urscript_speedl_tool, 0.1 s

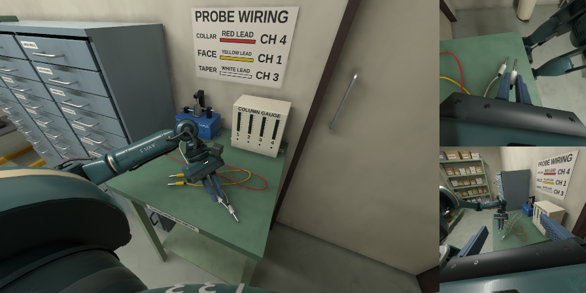R 344 141 186, -79 12 60, 59 -15 80, 110. L -8 423 306, 41 79 -46, -75 0 -66, 13. Base. Head 30 38. Camera 1313, 0 62 79, 100 0 0

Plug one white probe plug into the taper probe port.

speedl(in_tool([0.000, 0.000, 0.000, 0.00, 0.00, 0.00]), a=5) # right
rq_move(0) # right
speedl(in_tool([-0.005, -0.014, -0.022, 0.08, 0.00, -0.11]), a=5) # left
rq_move(254) # left
set_base([0.000, 0.000, 0.00])
set_head([0.00, 0.00])
